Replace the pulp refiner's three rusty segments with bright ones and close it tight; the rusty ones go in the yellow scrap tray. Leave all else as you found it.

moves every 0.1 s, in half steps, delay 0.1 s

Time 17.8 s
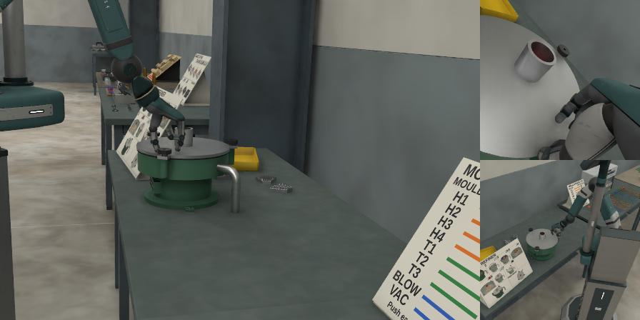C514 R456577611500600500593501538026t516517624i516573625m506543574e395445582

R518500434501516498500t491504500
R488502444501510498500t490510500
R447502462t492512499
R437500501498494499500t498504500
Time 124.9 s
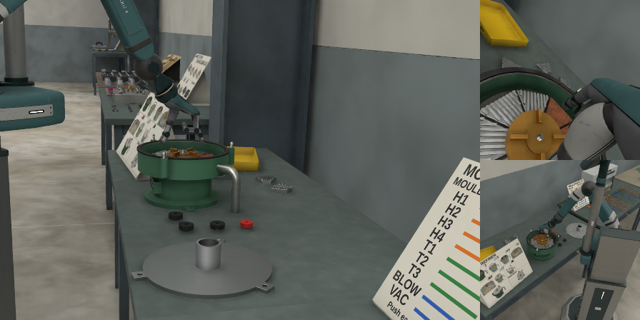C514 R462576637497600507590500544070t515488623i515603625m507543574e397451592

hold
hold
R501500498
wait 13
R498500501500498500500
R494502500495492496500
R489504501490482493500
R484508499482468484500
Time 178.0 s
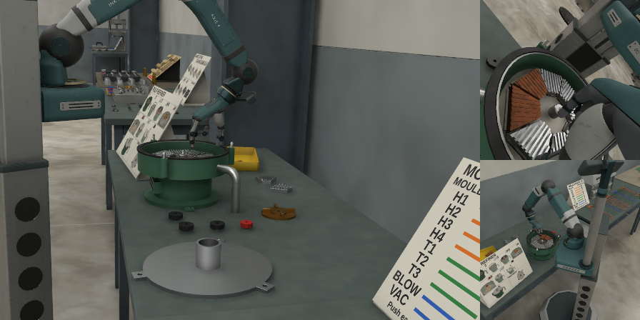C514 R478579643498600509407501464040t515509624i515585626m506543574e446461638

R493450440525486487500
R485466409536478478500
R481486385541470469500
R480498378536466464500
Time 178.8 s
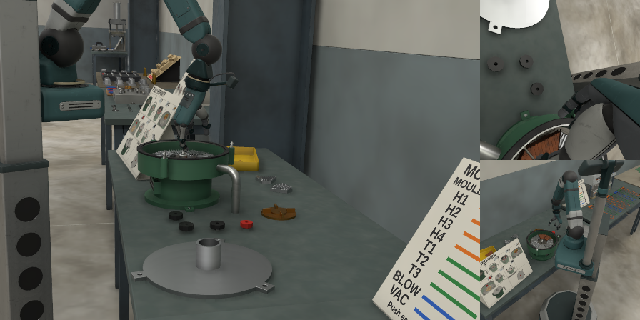C514 R473570603521583552438552441040t515509624i515585626m506543574e425441612

R497502390494452462500
R499498387486450465500
R496492384478446468500
R492490382472444471500
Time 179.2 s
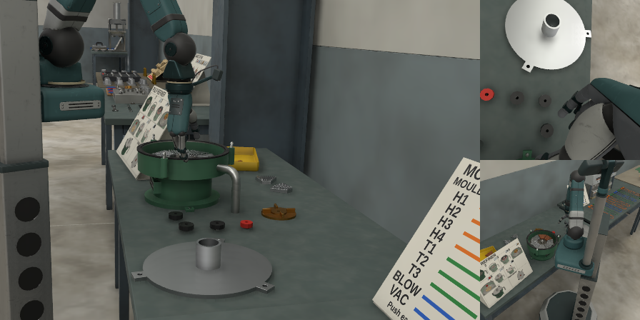C514 R472570580523580555476559423040t515509624i515585626m506543574e418440602

R490494378465442476500
R492496380462442482500
R492496382456442489500
R491496388455444493500
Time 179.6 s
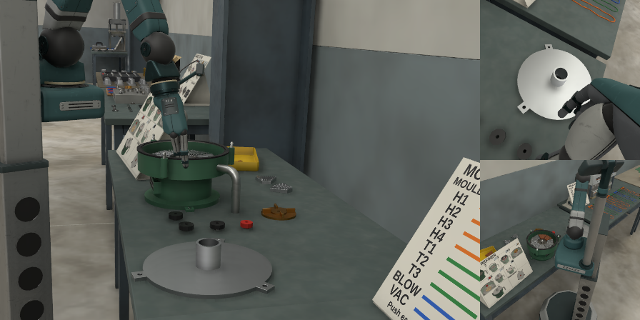C514 R470568555514589542519539410040t515509624i515585626m506543574e414440595

R490498394451446498500
R493498404452450502500
R496498416456456505500
R496498434464466506500
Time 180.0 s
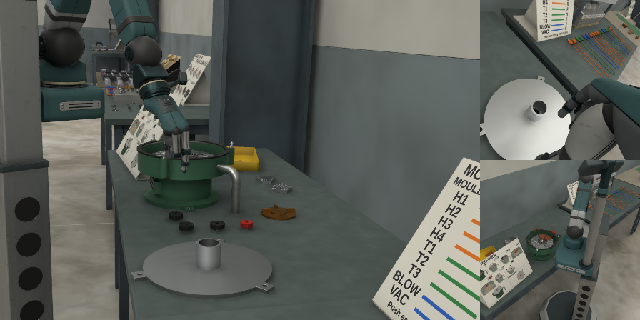C514 R468568534504599515553510416040t515509624i515585626m506543574e413442588

R495498456476478505500
R495498478488490501500
R497500492
hold
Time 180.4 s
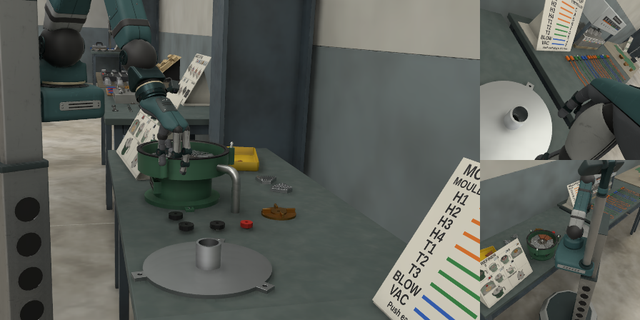C514 R468568526500600501564500423040t515509624i515585626m506543574e413444585

R500500500500500500500
hold
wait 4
R502500502 B497500503
B489500513
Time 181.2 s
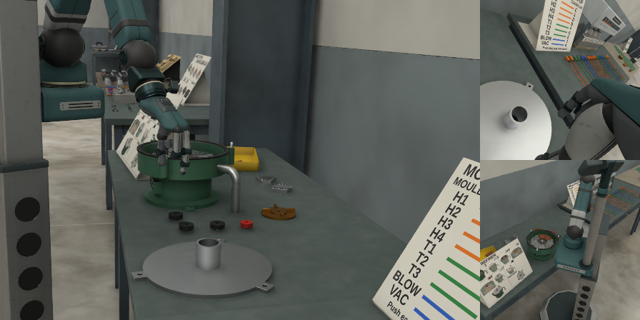C514 R468568526500600500564500423040t515509624i515585626m506543574e413444585

B476499530
B462498551
R498500500 B451496567
B443495577
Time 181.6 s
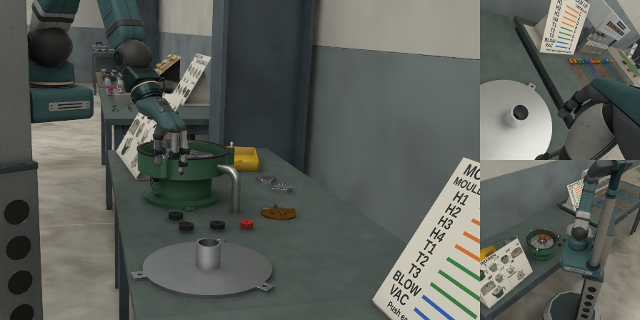C514 R466568526500600500570500428040t515509624i515585626m506543574e408444581

R502500502500498500500 B438494582
B436494582
B436493580
B439494575
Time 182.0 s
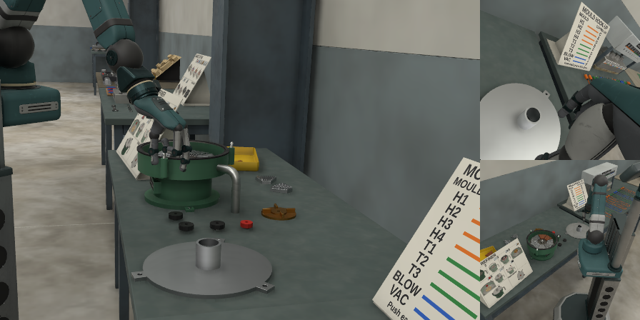C514 R465568530500600500584500446040t515509624i515585626m506543574e397444572

B446494564
R502500501 B456495552
R502500501 B467496537
R500500500 B480497518
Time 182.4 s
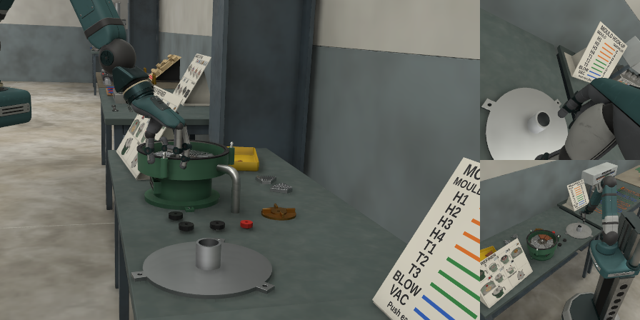C514 R464568534500600501593500462040t515509624i515585626m506543574e388444561

R500500500 B494498506
R500500500500502500500 B509498508
B523498523
R500500504500500500500 B535499542
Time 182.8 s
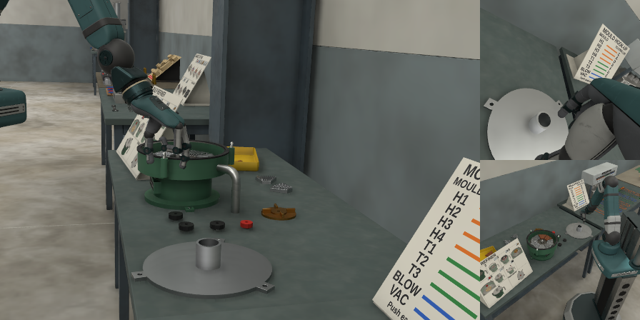C514 R464568535500600501593500464040t515509624i515585626m506543574e387444559

R502500505 B546500559
B555502569
B562503576
R498500504 B566504580
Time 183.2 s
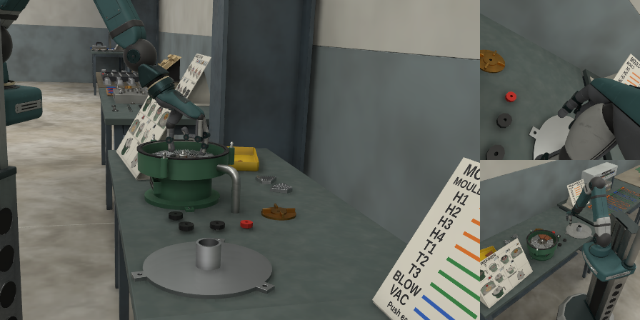C514 R472568573500600501597500478040t515509624i515585626m506543574e392444583

B568505581
B566505580
B563505574
B556504566
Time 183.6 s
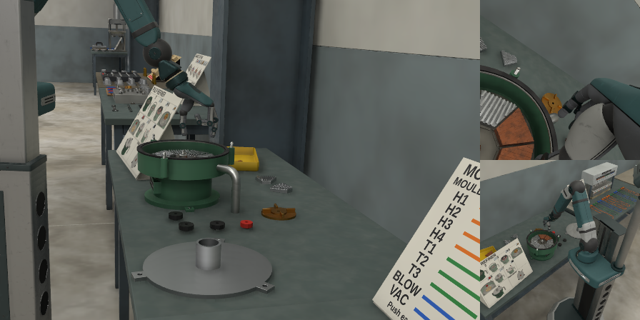C514 R473568628500600500600500499040t515509624i515585626m506543574e393444620

B547504555
R500498497 B535503542
B524502526
hold
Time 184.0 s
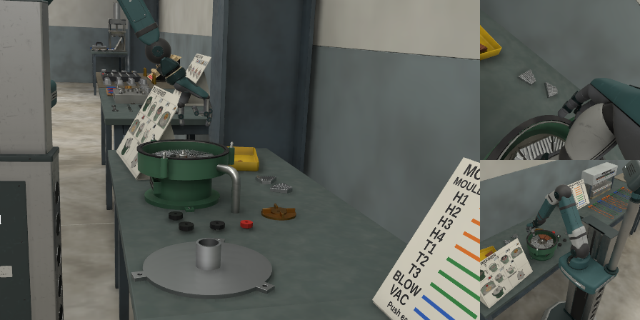C514 R468568664500600500599500513040t515509624i515585626m506543574e389444647

R502500496 B505501496
B508501483
B515501471
B521501460
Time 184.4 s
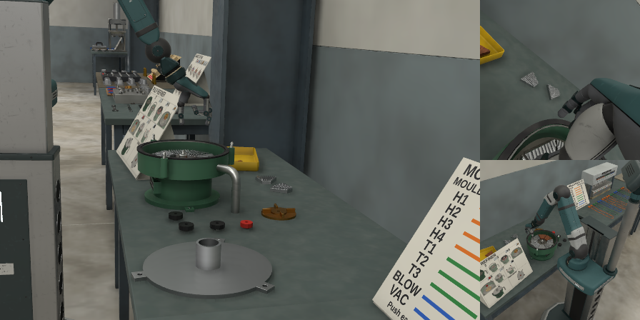C514 R468567664500600501599500511040t515509624i515585626m506543574e388444651

R500500500 B526500449
B531500439
B536499431
R500500503500500500500 B539498425
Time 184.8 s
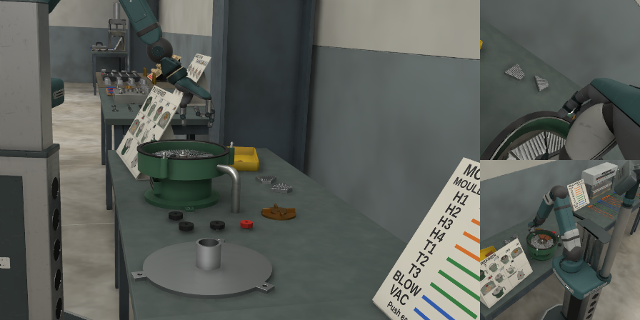C514 R470568658500600500600500497040t515509624i515585626m506543574e389444655

B542498418
B544497416
R499500497 B546497413
B545497413
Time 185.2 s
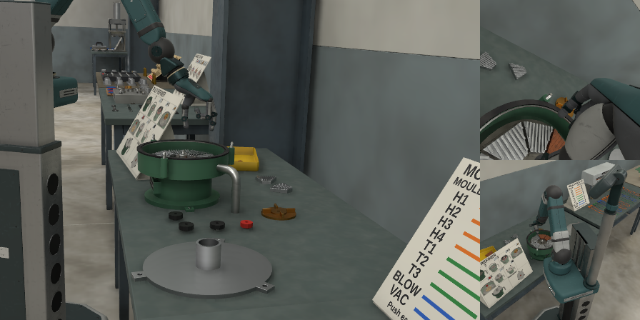C514 R472567646500600501597500474040t515509624i515585626m506543574e392444662

B544497415
B543497417
B541497422
B537497430
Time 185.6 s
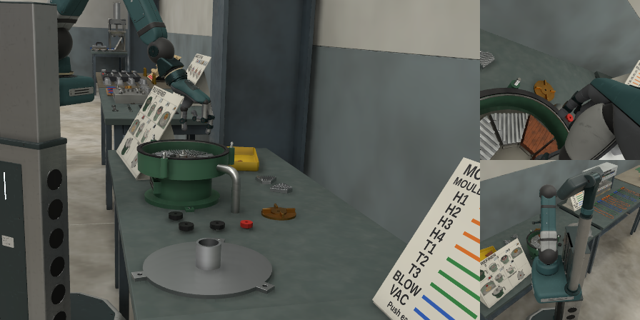C514 R471567634500600500588500453040t515509624i515585626m506543574e397444667

R500500498 B532498438
R500500498 B527498449
R500500500 B522499459
B516499471
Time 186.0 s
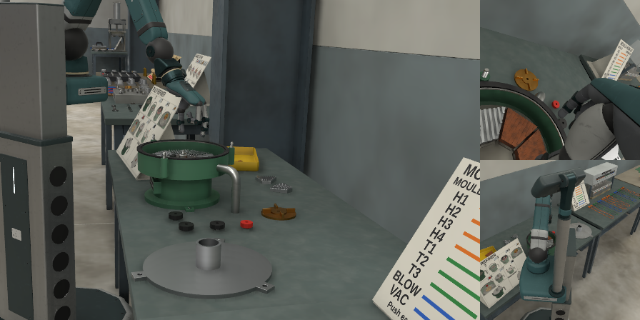C514 R469568625500600500579500439040t515509624i515585626m506543574e402444671

R500500502 B510499483
R500500500
R500500500
hold
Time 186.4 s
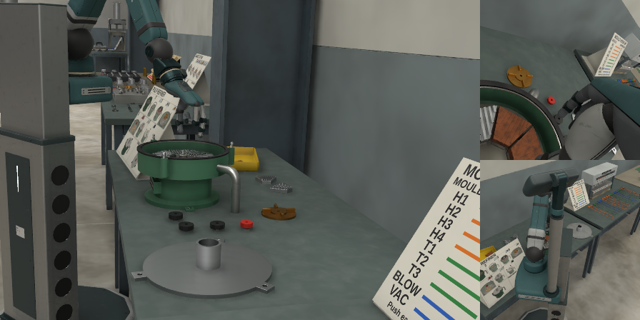C514 R468568623500600500576500435040t515509624i515585626m506543574e404444672

hold
hold
hold
hold
R498502500502506496500
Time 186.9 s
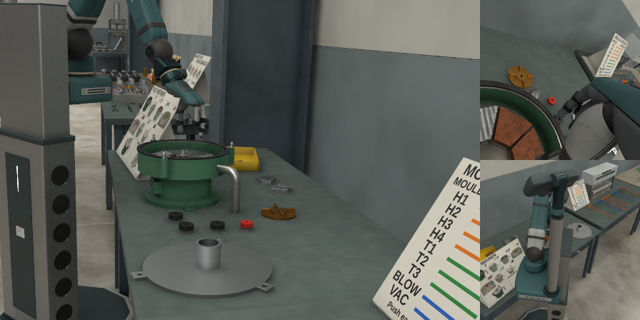C514 R468568623500600501577500436040t515509624i515585626m506543574e404444672

R496506500507514490500
R492510498511528483500
R490512497515538475500
R488514495518546469500
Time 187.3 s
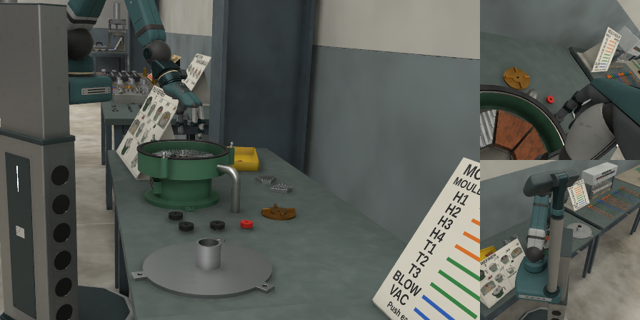C514 R468569623507600504569498428040t515509624i515585626m506543574e404444671

R488520495522550465500t500499500i500501500
R488526495522548465500
R490528495518540469500
R490528495513528479500
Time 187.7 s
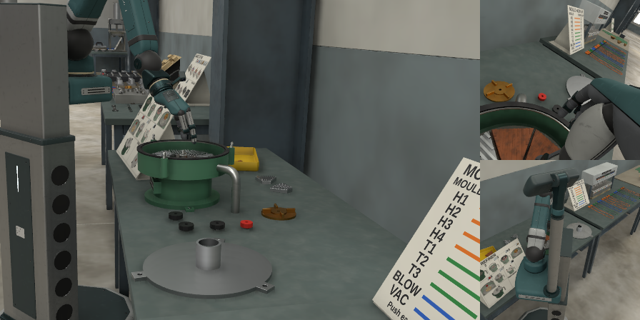C514 R466572623533594512541498409042t515508624i515585626m506543574e405446668

R492526498507516486500
R496516500502508494500
hold
R500500500500500500500
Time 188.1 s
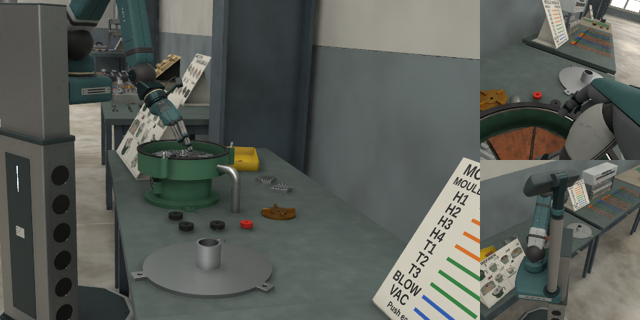C514 R466577623545589512527500404042t515508624i515586626m506543574e408450665

hold
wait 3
R498502498
hold
R500500500
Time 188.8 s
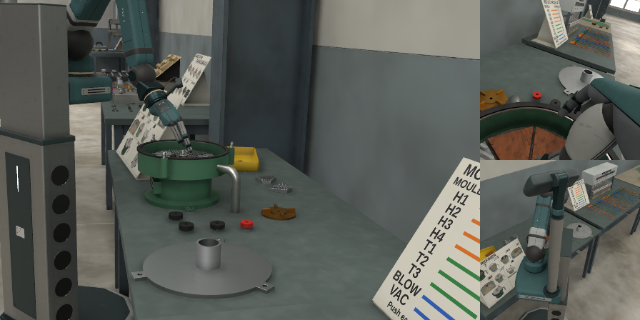C514 R465577622545589512527500404042t515508624i515586626m506543574e408450664

hold
hold
R498518502
R498534504
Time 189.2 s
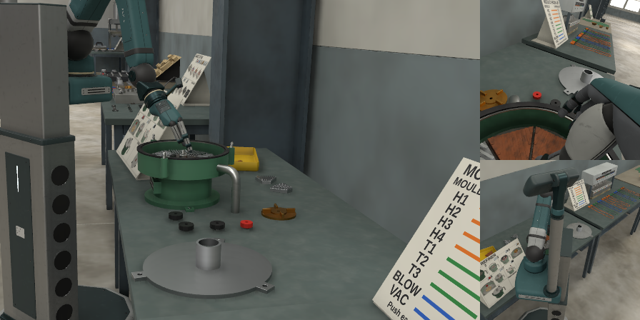C514 R466577622545589512527500404042t515508624i515586626m506543574e408450664

R500544504
R502544502500502498500
R500540500
R500532500
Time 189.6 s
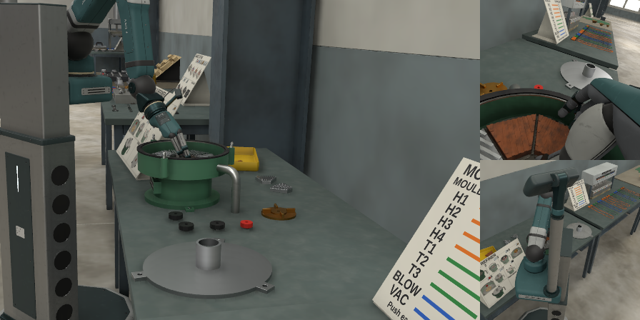C514 R465586623546588512526500404042t515508624i515586626m506543574e412456660

R498518500
hold
hold
R500500500t500505500i500496500
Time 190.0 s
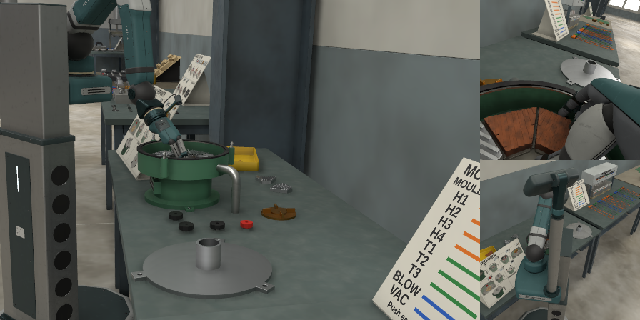C514 R465590623546588512526500404042t515508624i515586626m506543574e415460658

hold
Ri500496500
Rt500504500i500495500
Ri500501500
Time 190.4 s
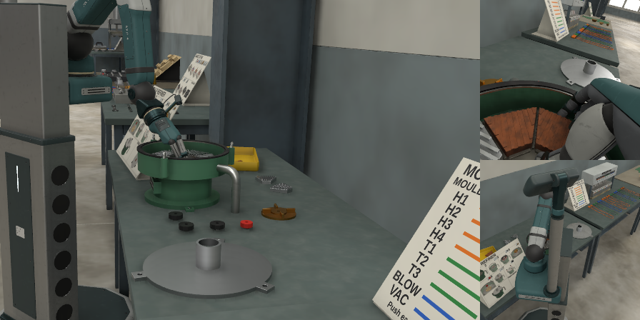C514 R465590623546588512526500404036t515512624i515582626m506543574e415460658

Rt500503500i500501500
Rt500504500
hold
Rt500504500
Rt500506499i500493499
Rm500500498
Rt500506499i500492499
Rt501508499i501492500m500500497
Rt501510499i501491500m500500497
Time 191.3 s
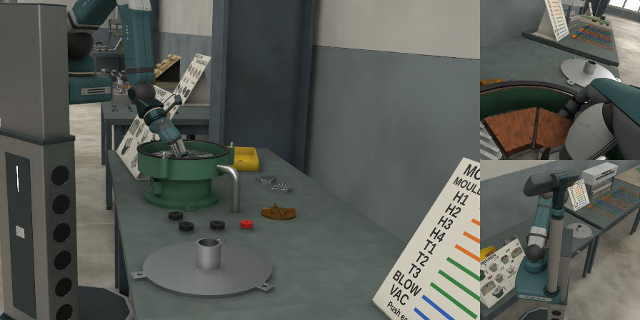C514 R465590623546588512526500404030t515517624i515580625m506543572e415460658

Rt500511499i501490500
Rt501512499i501489499m500500498
Rt501513498i501487498
R502498500t501514498i501486498
R502496500t501516497i501485498m500500499
R500488500t501517497i501484498
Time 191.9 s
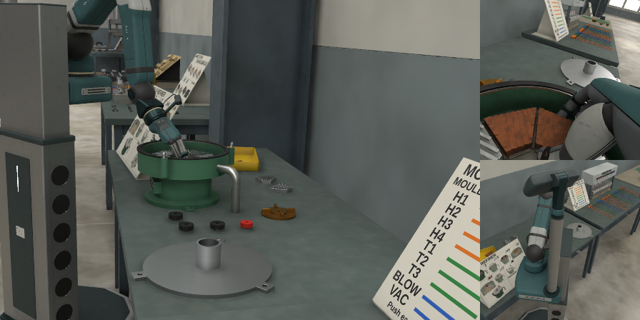C514 R465589623546588512526500404029t515518624i515580625m506543569e415459658

R498480500t501518497i502483498m500501499
R498470500t501519496i502482497m500501499
R500464500i502480497m500500499
R502466500t502520495i502479496m500500499
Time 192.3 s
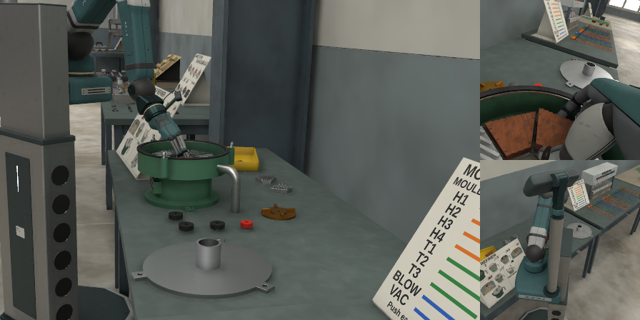C514 R465586623546588512526500403029t515518624i515580626m506544568e413457660

R500474500t502521495i502478496m500500499
R500484500
Rt503523495i502476495m500500499
Rt503524494i502475495
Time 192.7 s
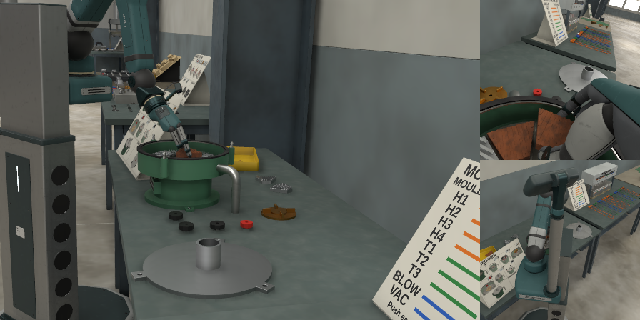C514 R465581623546588512526500403028t515519624i515580625m506544567e410453663

hold
R500496502t503526493i503473494m500500499
R500482502t502527493i503472494m500500498
R502464504500498500500t503528492i504471493
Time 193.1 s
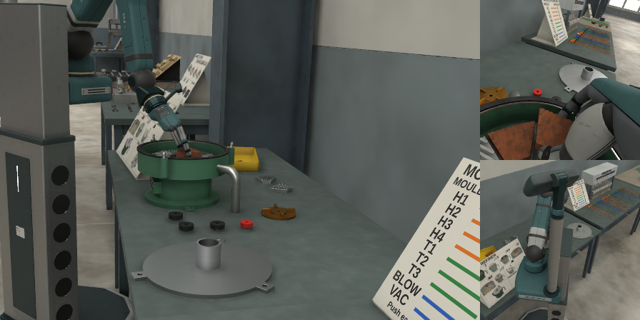C514 R465581623546588512526500404028t515519624i515579625m506544566e410452663

R507440510500496500500
R517426523500494500500t503530491i504469492m500501499
R543436547500486500500
R570462570500478500500t503531491i503467491
